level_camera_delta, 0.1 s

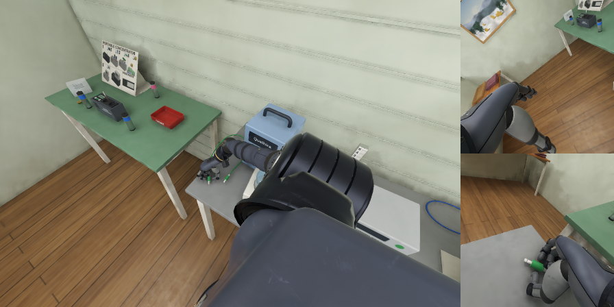R -105 794 494, 0 97 -26, -100 0 -1, 14, tips 18 26 106, 17 67 107, 6 43 75, -10 40 66, -21 39 60. L -438 267 -60, 0 100 0, 85 0 -53, 96, tips 15 12 123, 21 -106 124, 4 -106 125, -13 -107 122, -28 -104 102. Base. Head -58 50. Camera 790, 0 77 64, 100 0 0

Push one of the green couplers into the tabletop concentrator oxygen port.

R500501500500500500501t499500501i500500500m500500500r500500500l500500500 L500500500 E501500
